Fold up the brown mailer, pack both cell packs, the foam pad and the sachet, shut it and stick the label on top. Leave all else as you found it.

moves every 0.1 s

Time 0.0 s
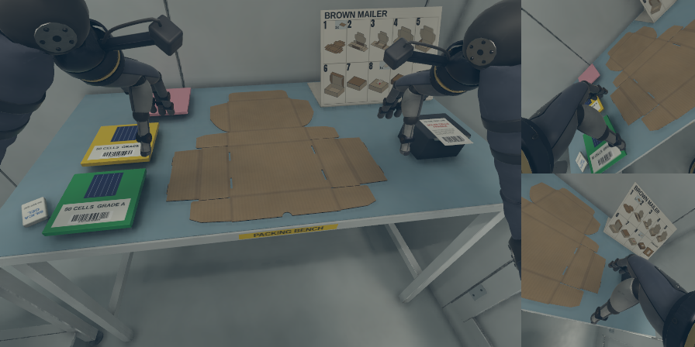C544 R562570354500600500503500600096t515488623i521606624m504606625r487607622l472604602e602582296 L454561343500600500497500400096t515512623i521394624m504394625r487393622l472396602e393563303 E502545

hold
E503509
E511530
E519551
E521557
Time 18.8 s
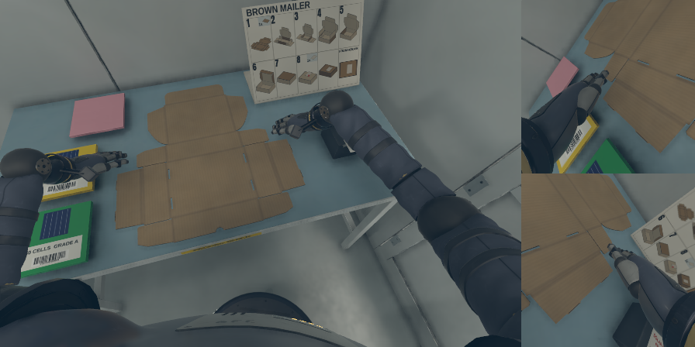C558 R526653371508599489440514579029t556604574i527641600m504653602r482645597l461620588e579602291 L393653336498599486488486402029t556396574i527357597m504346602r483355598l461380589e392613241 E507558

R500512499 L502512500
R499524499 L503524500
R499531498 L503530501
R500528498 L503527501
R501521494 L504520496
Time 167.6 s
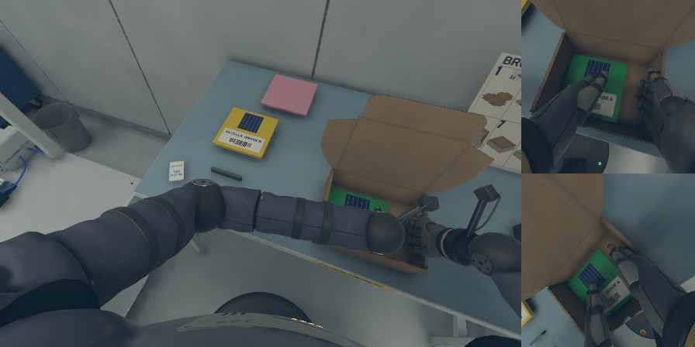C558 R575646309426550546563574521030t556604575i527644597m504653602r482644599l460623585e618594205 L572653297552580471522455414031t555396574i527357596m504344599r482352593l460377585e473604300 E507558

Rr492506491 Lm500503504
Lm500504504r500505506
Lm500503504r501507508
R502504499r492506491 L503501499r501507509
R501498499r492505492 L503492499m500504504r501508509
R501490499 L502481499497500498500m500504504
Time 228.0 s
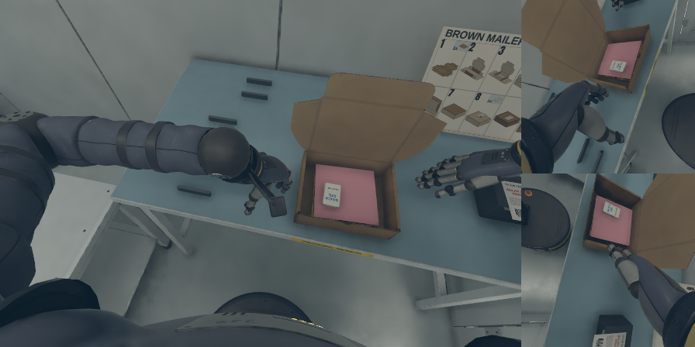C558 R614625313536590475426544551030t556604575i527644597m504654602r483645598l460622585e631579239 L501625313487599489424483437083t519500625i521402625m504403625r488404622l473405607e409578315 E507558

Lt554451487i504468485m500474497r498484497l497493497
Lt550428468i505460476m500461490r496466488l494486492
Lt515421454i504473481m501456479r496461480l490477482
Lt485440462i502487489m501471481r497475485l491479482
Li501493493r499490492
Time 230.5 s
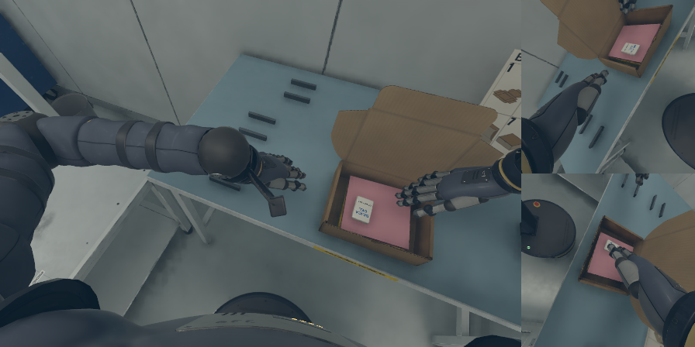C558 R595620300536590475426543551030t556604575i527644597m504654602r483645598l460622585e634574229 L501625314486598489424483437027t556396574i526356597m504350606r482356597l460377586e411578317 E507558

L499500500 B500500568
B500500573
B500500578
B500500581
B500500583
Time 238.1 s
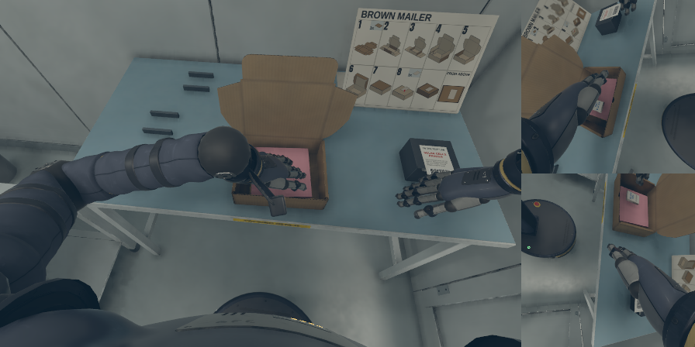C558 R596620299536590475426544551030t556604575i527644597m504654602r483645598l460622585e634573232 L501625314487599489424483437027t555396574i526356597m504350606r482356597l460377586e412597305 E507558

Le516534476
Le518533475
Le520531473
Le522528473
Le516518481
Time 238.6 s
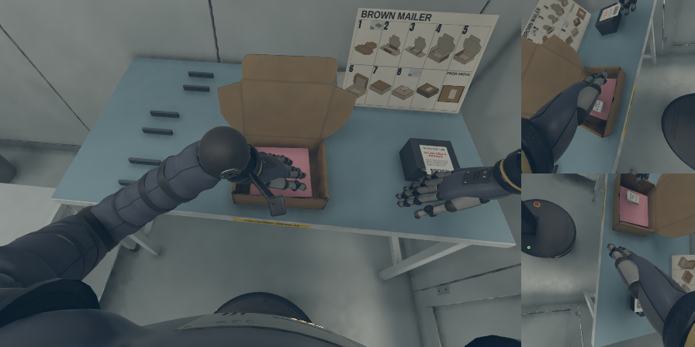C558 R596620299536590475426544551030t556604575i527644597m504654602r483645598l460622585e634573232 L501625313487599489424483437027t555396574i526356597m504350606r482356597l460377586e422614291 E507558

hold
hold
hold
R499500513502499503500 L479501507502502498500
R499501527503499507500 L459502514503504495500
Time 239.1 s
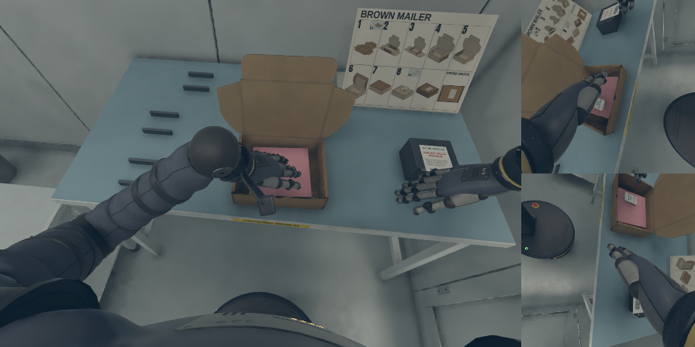C558 R595620303533592477424540551030t556604575i527644597m504654602r483645598l460622585e633574233 L495625316488599491423485438027t555396574i526356597m504350606r482356597l460377586e419615288 E507558

R497501533504499508500 L448503518503504494500
R496501533504498508500 L448503519504504494500m500501500
R498501532504498508500 L449503519504504494500m500497496
R500502532504498508500 L450502518504504494500
R501502532504498508500 L450502518503504495500e455471470
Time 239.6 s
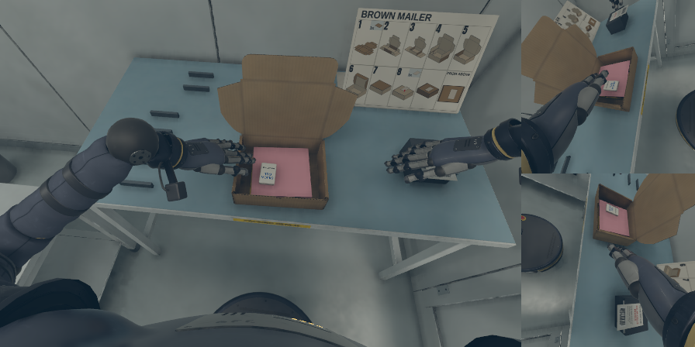C558 R594621321519597484417525550030t556604575i527644597m504654602r483645598l460622585e628585245 L469626326499600499417498444027t555396574i526356597m504350607r482356597l460377586e389604273 E507558

R499502533504498508500 L450503518503504495500e461470470
R498501533504499508500 L449503518503504494500e466468472
R499502533505499508500 L449503518504504494500e471468476
R499502532505499508500 L452502519504504494500e479474481
R499502531504498508500 L457501522504505495500e489484490
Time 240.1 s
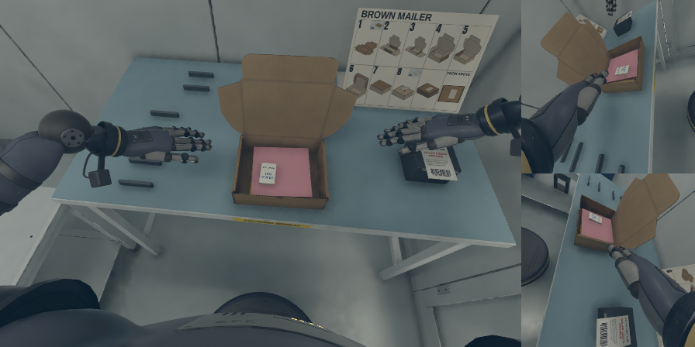C558 R593622339504600491413508549030t556604575i527644597m504654602r483645598l460622585e621591257 L443627336510599505413511451027t555396574i526356597m504350606r482356597l460377586e372588260 E507558

R499501532504498508500 L468500530502505496500
R499502533504499508500 L480499539500505496500
R499503533504499508500 L491497547499506496500
R499503533504498508500 L497496551499506497500
R500502533505498508500 L501495552499506497500
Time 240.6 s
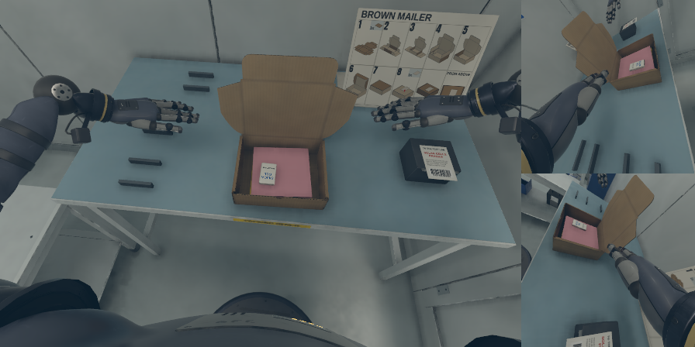C558 R592623356489599497412491546030t556604575i527644597m504654602r483645598l460622585e613593271 L436626358518598503410518461027t555396574i526356597m504350606r482356597l460377586e379593273 E507558

R500502532505499507500 L502495553499506497500
R500502532504499507500 L502495553499506497500
R497503531504499507500 L504496550499505497500
R486505524503499505500 L516502534500503499500
R473508516 L529507516
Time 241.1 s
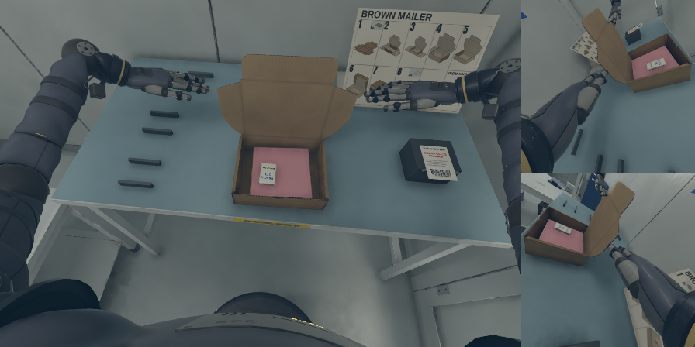C558 R587626371477597503413478544030t556604575i527644597m504654602r483645598l460622585e604589285 L441626381523597499407521469027t555396574i526356597m504350606r482356597l460377586e397592298 E507558

R467508511 L534509506
R467508509 L533509505
R469509509500502500500 L531509505500498500500
R472509509500504500500 L529508505500496500500
R474508508500504499500 L527508505500496500500
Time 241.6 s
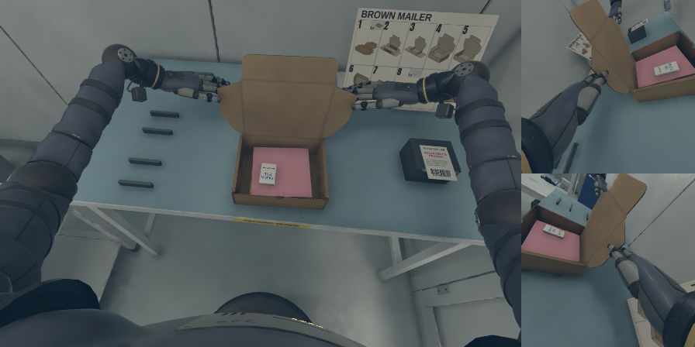C558 R571630376478597504414479547030t556604575i527644597m504654602r483645598l460622585e596593288 L458630384522598500409521465027t555396574i526356597m504350606r482356597l460377586e406595302 E507558

R475506506500505499500 L526507503501495500500
R481504500500509499500 L519505497501491501500
R488503492501513499500 L510503490500486501500
R493500485501517499500i500501499 L505500484500483501500i501499499
R494499481500518499500t498501500 L504498481501482501500t498500501
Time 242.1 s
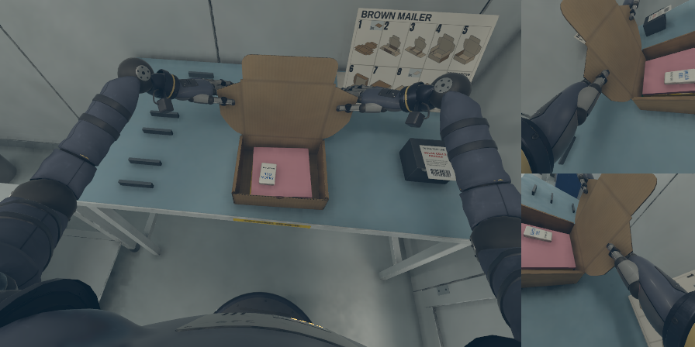C558 R564632374481598508426480565031t557603575i527644596m504654602r483645598l460622585e597601281 L465632381520598505418520446029t558397574i527356596m504350606r482356597l460377586e405600297 E507558

R493498482500519498500i500501498 L504498480501481502500i501499499
R492498483500519498500i500499500 L505498481500481502500t497499500i500501500
R490498484500519498500t497501500i501500499 L508498483500481502500t496499500
R489498485500519497500i500499500 L509498484500481503500i500499499
R488498486500519497500i500499501 L511498484500481503500t497499500i500500499
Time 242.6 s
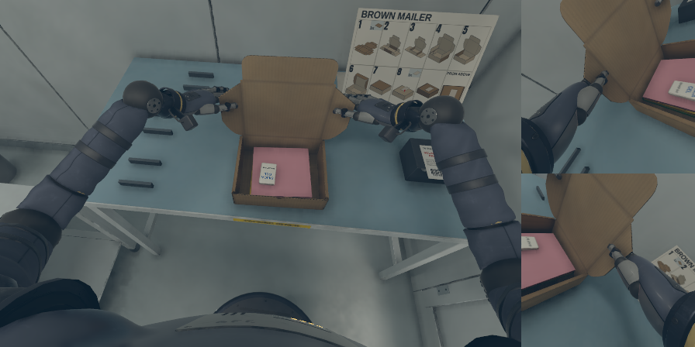C558 R560631366487598513453482586030t555604575i527643596m504654602r483645598l460622585e600609267 L467631372515598511442518421028t555396575i527355595m504350606r482356597l460377585e399605286 E507558

R487499487500519497500i500500501 L511498485500481503500t497499500i500501501
R486499488500519497500i500501499 L512498486500481504500t500499500
R485499489500519497500t501500500i500499501 L514498487500481504500t502500500i500501501
R483499490500519497500i500499501 L517499488500481503500
R480500492499519497500 L519499490500481503500
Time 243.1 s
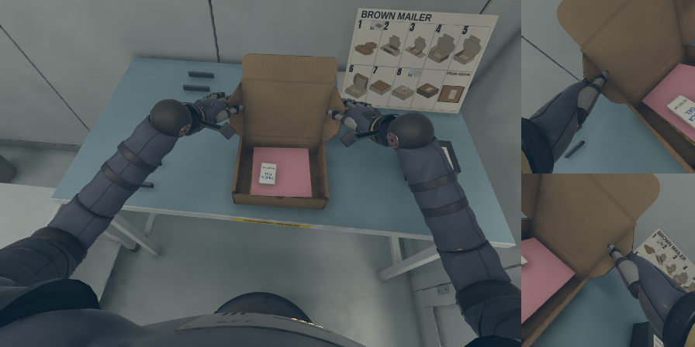C558 R553631360495598517485482597030t556604575i526643597m504654602r483645598l460622585e593616261 L474631366508598516472517406027t556396574i527358598m504350606r482356597l460377585e408614282 E507558

R478500493499519497500t501500500i500499501 L521499491500481503500t501501500i500501500
R479500493500518497500i501500500 L520499491500482503500
R487499491500510498500t501500500i501500500 L512498489500489503500t499500500i500501501
R498497487500501499500 L501496486500498502500t500499500i501499500
R510494482500491499500 L488494483499509501500
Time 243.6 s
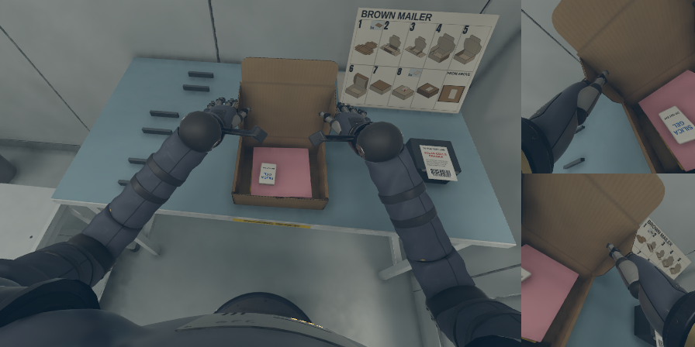C558 R547630355499599517503483598030t558603574i526642598m504654602r483645598l460622585e582621260 L478630359503599517490517402027t556396574i526358598m504350606r482356597l460377585e419619280 E507558

R520491478500484500500 L476492482499516500500
R529490478500480501500t498501500 L467491483500519499500i501499499
R535490480500480501500 L462491485500520499500
R538491482500481501500i501501500 L460491487500520499500i501499499e441466481
R536492484500482501500t501500500i501501499 L463491488500518498500i500499499
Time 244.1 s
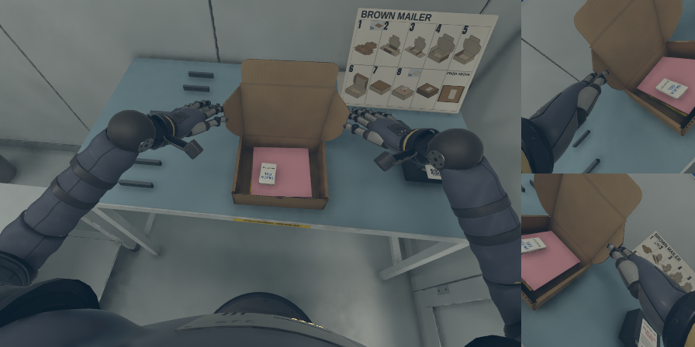C558 R564625345492598516469482594030t556604574i528644597m504654602r482645598l460622585e605612248 L460625352510598515457518412027t556396574i527357597m504350606r482356597l460377585e393609271 E507558

R523494490499489501500i500500499 L476494493500511499500
R509497496499496501500
Ri499499500 L499500501
Rt498501500i499499500
Ri499499500 L500500500
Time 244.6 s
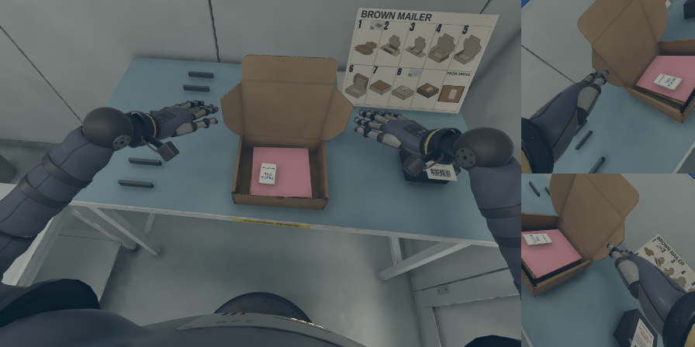C558 R568624343490598515463483591028t556604574i526638603m504654602r482645598l460622585e611608245 L456624350511598514451518414028t556396574i527356596m504350606r482356597l460377585e385602268 E507558

Ri500505494
Rt501500500 L501500499
L501500499
Rt499500500
Rt497501500i500499500
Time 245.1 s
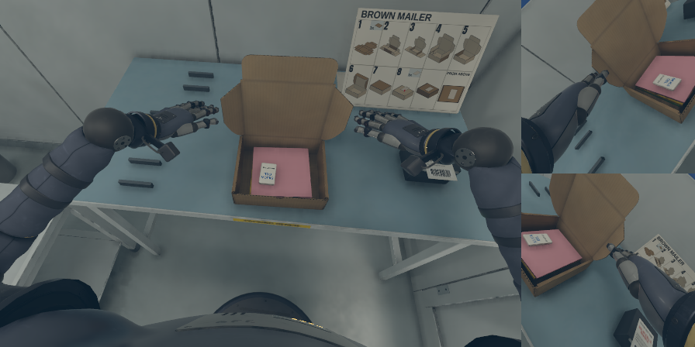C558 R568624343490598515463483591029t557603574i526641600m504654602r482645598l460622585e611608245 L457624350511598514451518414028t556396574i527356596m504350606r482356597l460377585e385602268 E507558

Rt496501500
Rt499500500i501503496
R506496509500496499500i501505494 L503502492502499499500
R517487524499489497500 L508506478507498498500
R524479535499485496500t501500500 L515509470510498497500
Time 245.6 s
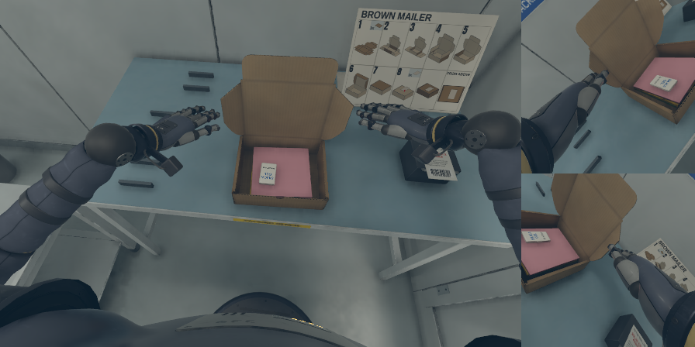C558 R571622347491599513456484589028t555604574i527640601m504654602r482645598l460622585e613605250 L458625346512597518453522415028t556396574i527356596m504350606r482356597l460377585e385604263 E507558

R522475537498483496500 L521508473510498497500
R516474533497483496500 L527506482507499497500
R508471528496484495500i500499500 L533504491505500498500
R504470524495484494500i500503496 L537503496504501498500
R502470523494484494500 L539503497503501498500
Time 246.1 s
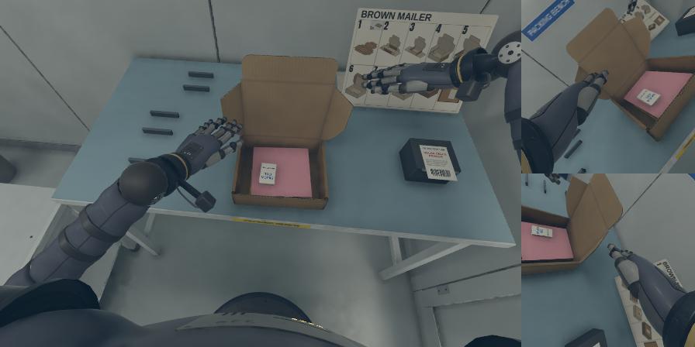C558 R578607363497600505430495572028t555604574i526639602m504654602r482645598l460622585e612591275 L474628338517594531456535418028t556396574i527356596m504350606r482356597l460377585e396615254 E507558

R501471522494484494500 L538503497503501498500
R499472522495484494500 L538503498503501498500
R492474523495484494500 L536503502503501499500
R482478525496483495500i500499500 L533503509502500499500
R473482525498483495500i500503496 L529503517
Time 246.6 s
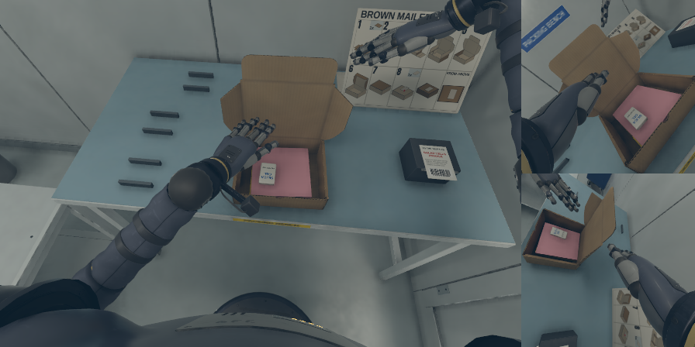C558 R574593377508600495411509544028t555604574i526639602m504654602r482645598l460622585e600573297 L495629340519591536456540420028t556396574i527356596m504350606r482356597l460377585e414625257 E507558

R466487523499485495500 L525502523
R459492517499489496500 L520502525
R452497509i501503496 L514501525
R453502500i500499500 L510501523
R460507494i501503496 L506501522
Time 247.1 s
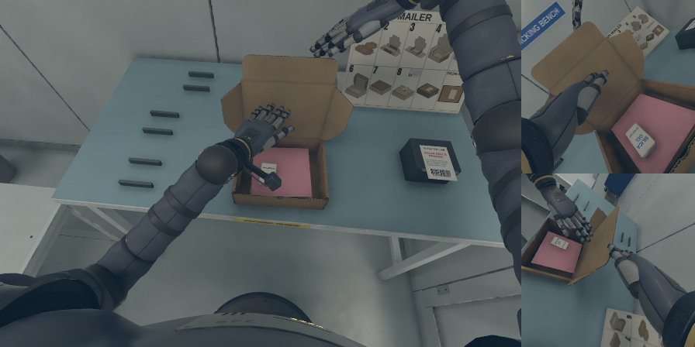C558 R552590382514599496406514532028t555604574i526639602m504654602r482645598l460622585e585566308 L503631353520592535456540420028t556396574i527356596m504350606r482356597l460377585e426626268 E507558

R473509486 L504501516
R487505477501500500500 L502500508
R497503471505500500500
R499506468510500500500 Lr500501502
R499513471514499499500i504503496
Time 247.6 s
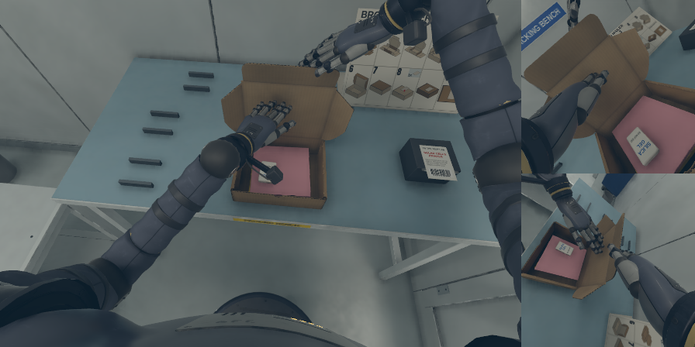C558 R546593370514599506407511535029t555604574i523642599m504654602r482645598l460622585e591579301 L504630356520591537456542420027t556396574i527356596m505351607r484357600l460377585e427625271 E507558

R498519477517499499500i504503495 Lm499496495
R498524483518499498500i505502496 L499501503m499495493r498497497
R498526487518498497500 Lm499495492
R499526492518498497500i506497501 Lm498495492r497497496
R499526496518499496500i507500498 Lm498495492
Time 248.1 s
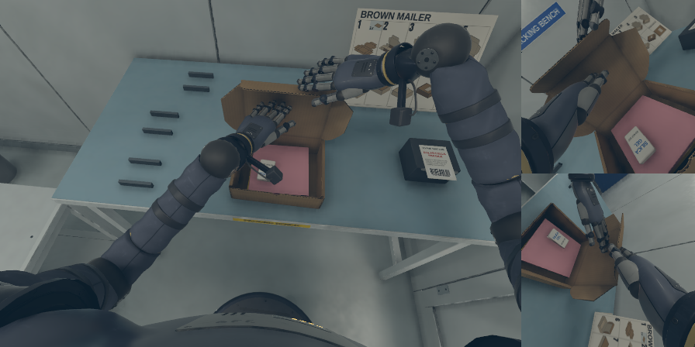C558 R545603364514591540407499537031t555604574i522645594m504654602r482645598l460622585e601594284 L504631356520591536456541420028t556396574i527356596m505350606r483356598l460377585e427625271 E507558

R499525500519499496500i507498500 Lm499495492
R499525503519499496500i508500499 Lm499495491r498498497
R501516503i508498501 L493499492499501500500r498498498
R502501501498498498500i508497502 L483498474499502500500m499497492
R503488500489498499500i509497504m501499501 L474499461499503501500m500500499r501501502
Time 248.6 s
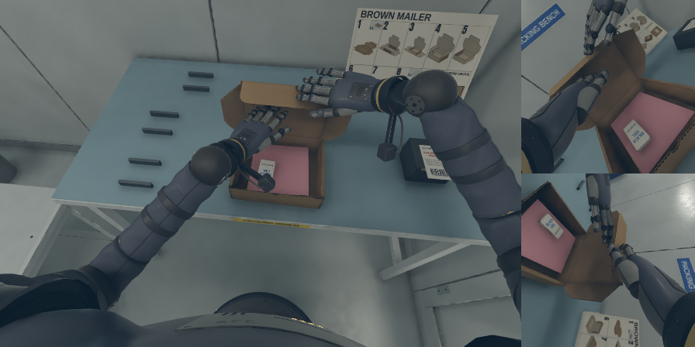C558 R545608365515582556407493535032t555604574i526646591m504655600r482645598l460622585e604601273 L501630351520591535454540421030t556396574i527356596m504345598r481353595l460377585e422625267 E507558

R504482500485499499500i508496505m501498502 L471499460499503501500m500499500
R507481500484499500500i505496506m500499501 L466498470499505501500m501501505
R510481502484499501500 L460498484498506501500m501500502r501501501
R517480505485499502500i502496505 L453499497498507501500m500503504
R524479509486499503500i502497504 L449499504498508501500m500501500
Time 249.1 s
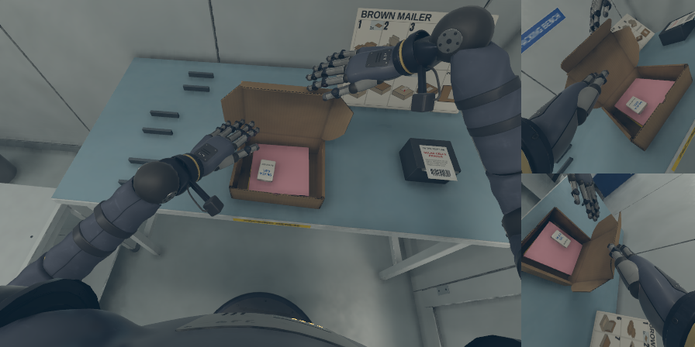C558 R552598364511595529406501534029t555604574i533642597m504653602r482645598l460622585e604590285 L479630339522592531445538425028t556396574i527356596m504348605r482355598l460377585e398616257 E507558

R530481511487499504500i499497505 L447497506499508501500m500498498e437445503
R534485512488500505500i497499502 L448497506499508500500m500497497
R538493512490501507500i494502499 L452497509498508500500
R540503512494502510500i495503497 L458498516498508501500m500498498
R539513512497502511500 L467499528497508501500
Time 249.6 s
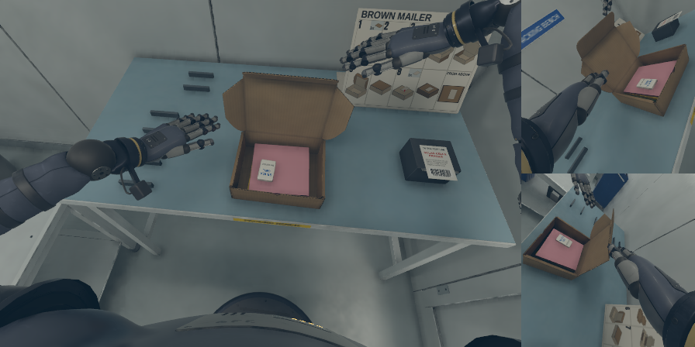C558 R570594370498599512406493535029t555604574i528643597m504653602r482645598l460622585e605582290 L454628344525594525434535434030t556396574i527356596m504346601r483355598l460377585e371585260 E507558

R534521511497503511500 L478500541496508500500e500484530
R523528510497504510500 L487500550496509500500m500501500e515511533
R512536508497505509500 L493501551496510500500m500501501
R505541507497506508500 L495500552496511500500m500501501
R504543506497506508500 L495499552496511500500
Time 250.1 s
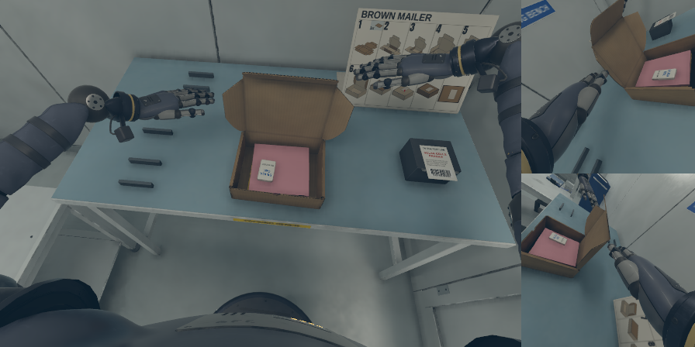C558 R578612374481598508412479543030t555604574i527644597m504653602r482645598l460622585e604586288 L448629370528595513423531444030t556396574i527356596m504346601r483355598l460377585e379587279 E507558

R504543506497506509500 L499499547497511500500
R504543506498505509500 L507500537498512500500
R495534506499502507500 L518501525498514499500
R480520506500497504500 L526502515499516499500
R476508505500495501500 L524501507499514499500
